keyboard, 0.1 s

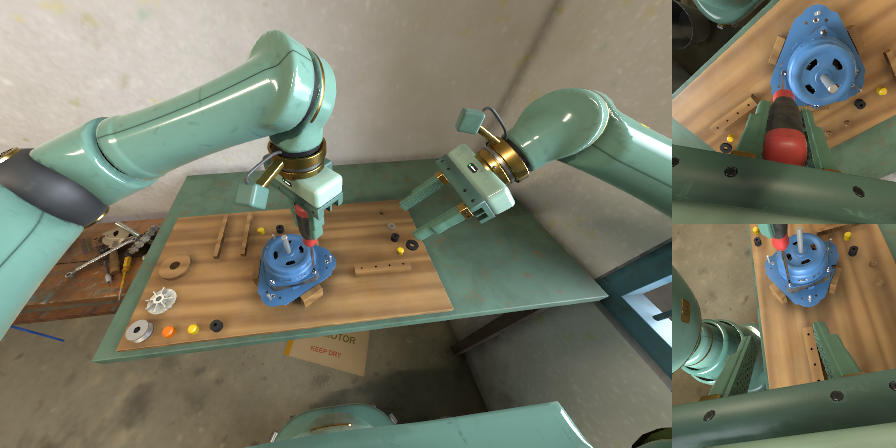R 131 275 254, -70 71 -9, -12 1 99, 58. L -47 289 248, 0 100 1, -73 -1 69, 29. Base. Camera 522, 0 75 66, 100 0 0

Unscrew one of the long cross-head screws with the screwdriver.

L> r1 e12 x29
